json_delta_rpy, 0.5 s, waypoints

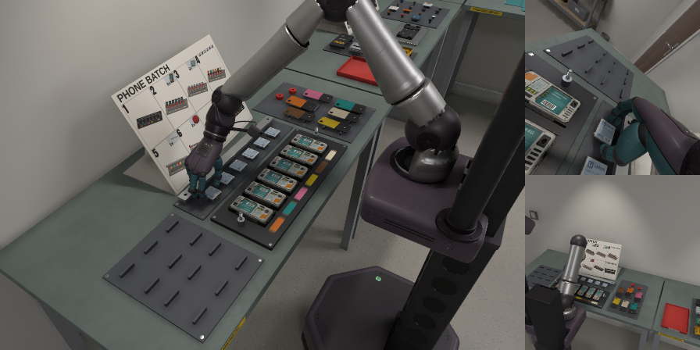R 516 250 15, 0 0 -100, 4 100 0, 44, tips 15 18 124, 24 76 126, 6 76 125, -10 40 66, -21 39 59. Camera 5 819 737, 39 -64 -67, -85 -52 0

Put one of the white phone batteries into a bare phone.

{"arm": {"position": {"x": 0.8, "y": 0.3, "z": -5.4}, "grip": 0.46, "thumb": {"thumb_x": 0.1, "thumb_y": -0.8, "thumb_z": 0.0}, "index": {"index_x": 0.0, "index_y": 0.0, "index_z": 0.2}, "middle": {"middle_x": 0.0, "middle_y": 0.9, "middle_z": 0.0}, "ring": {"ring_x": 0.0, "ring_y": 0.1, "ring_z": 0.6}, "little": {"little_x": -0.5, "little_y": -0.2, "little_z": -0.4}}}
